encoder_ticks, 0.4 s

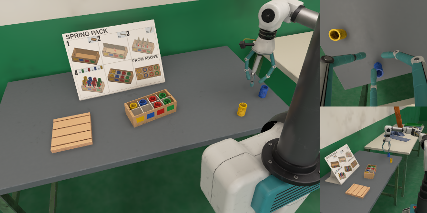R joints 92 76 -79 95 -90 97 -105, 501 -424 97, 0 0 -100, 56 -83 0, 42, tips 0 -27 200, 24 14 199, -23 14 200. Torso joints 280. Base. Camera -116 255 713, 69 -27 -67, -39 -92 -3
3097,2909,1145,3128,1019,3153,854,42,0,-27,200,24,14,199,-23,14,200,280,0,0,2048

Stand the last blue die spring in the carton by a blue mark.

3068,2967,1146,3085,1009,3126,753,42,0,-27,200,24,14,199,-23,14,200,280,0,0,2048
